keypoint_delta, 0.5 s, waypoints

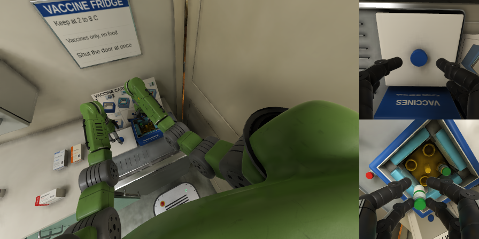R -208 638 442, 1 100 -1, -98 1 21, 20, tips 18 -18 146, 18 18 147, -18 16 150, -18 -14 150. L -406 692 348, 0 100 0, -43 0 90, 47, tips 18 31 147, 18 -32 147, -18 -69 147, -18 51 147. Base. Camera 1660, 0 83 56, 100 0 0

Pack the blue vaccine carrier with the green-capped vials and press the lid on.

R486499510492501499503500506t500499500i500500500m500487496r500513496 L500500500503500495499500503i500499500m500500500r500501500 B500500500
